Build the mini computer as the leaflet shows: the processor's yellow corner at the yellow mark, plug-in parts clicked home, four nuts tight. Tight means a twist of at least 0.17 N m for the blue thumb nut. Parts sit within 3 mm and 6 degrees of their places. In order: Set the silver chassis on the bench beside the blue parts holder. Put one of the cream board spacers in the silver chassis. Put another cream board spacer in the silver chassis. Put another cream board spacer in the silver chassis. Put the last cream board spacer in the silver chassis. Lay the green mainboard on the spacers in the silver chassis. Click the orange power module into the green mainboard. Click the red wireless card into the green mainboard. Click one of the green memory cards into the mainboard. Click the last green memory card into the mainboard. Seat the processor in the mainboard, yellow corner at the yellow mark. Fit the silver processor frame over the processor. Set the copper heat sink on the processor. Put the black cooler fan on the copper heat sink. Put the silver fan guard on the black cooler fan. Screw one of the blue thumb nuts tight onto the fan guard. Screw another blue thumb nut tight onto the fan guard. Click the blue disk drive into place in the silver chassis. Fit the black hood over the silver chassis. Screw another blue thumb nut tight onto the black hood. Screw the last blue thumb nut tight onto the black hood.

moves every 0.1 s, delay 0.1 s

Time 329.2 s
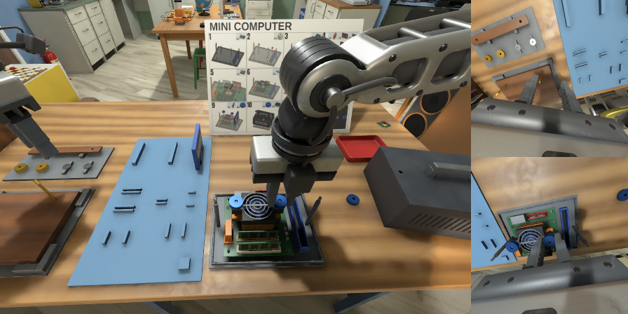C544 R515574303499600501600501495021e587508304 L412558318500600499587500452044e373511258 E494545

R502500499499559500500e498491497
R501500500499547499500
R501500499500524499500
hold
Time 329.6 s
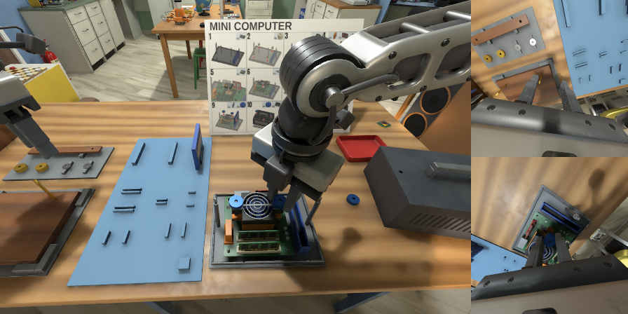C544 R515574303500600501568500427023e586505303 L412558318500600499587500452044e373511258 E494545

hold
hold
R501500499499518500500
R501500499499533500500
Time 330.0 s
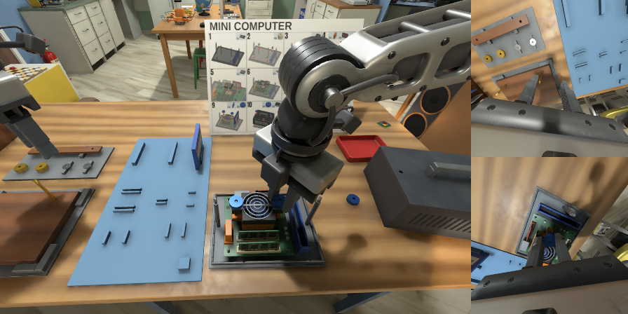C544 R515574303501600501563501423022e586504303 L412558318500600499587500452044e373511258 E494545

R501500500500526500500
hold
hold
R500500499500502500500
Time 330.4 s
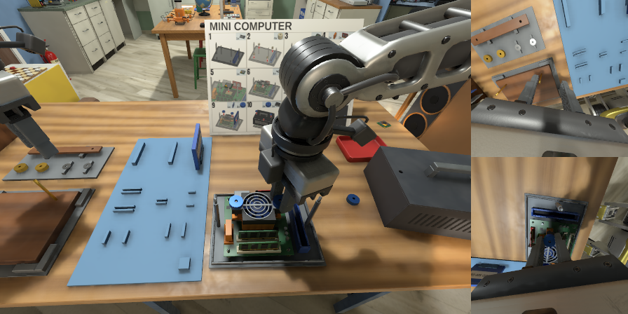C544 R516574303501600501537500407022e586503302 L412558318500600499587500452044e373511258 E494545

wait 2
R500500499500501500515
R500500499500501500509
R500500500
hold
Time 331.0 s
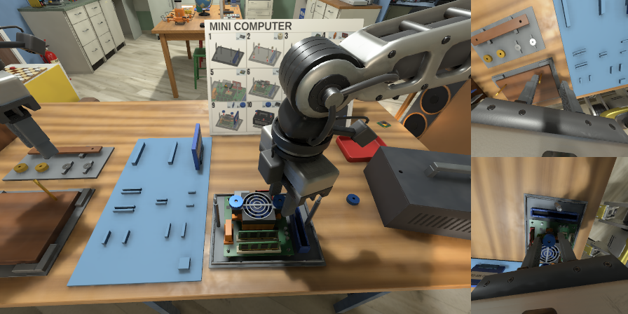C544 R516574302501600500536500407031e586503303 L412558318500600499587500452044e373511258 E494545

R500499501500500500500
R499492501500496500500
R498484501500489500505
R496484500500476500500
